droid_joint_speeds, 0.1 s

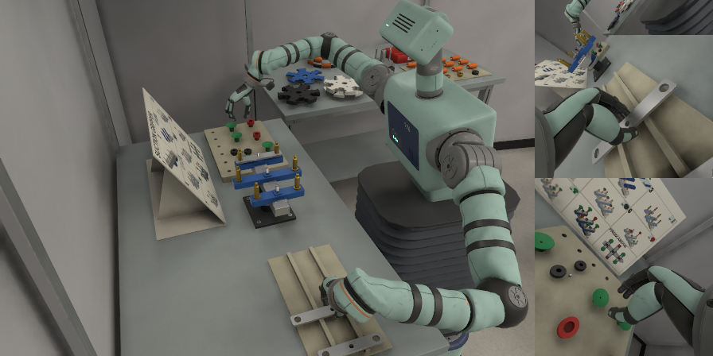R joints 55 95 -38 108 100 -66 46, 537 -379 90, 0 0 -100, 99 12 0, 27, tips 13 20 104, 18 60 106, 3 59 105. L joints 22 66 7 95 142 -115 -29, 438 391 2, 1 -3 -100, -13 99 -3, 19, tips 13 -23 104, 18 -55 105, 3 -56 104. Torso joints 180. Base. Camera 656 911 750, -13 -80 -58, -98 18 -3

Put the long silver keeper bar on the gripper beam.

[0.00, 0.00, 0.00, 0.00, 0.00, 0.00, 0.00, 0.66, 0.000, 0.000, 0.000, 0.000, 0.000, 0.000, 0.000, 0.000, 0.000, 0.02, 0.07, 0.00, 0.02, 0.07, 0.00, 0.04, 0.95, 0.000, 0.000, 0.000, 0.000, 0.000, 0.000, 0.000, 0.000, 0.000, 0.000, 0.000, 0.000, 0.00]
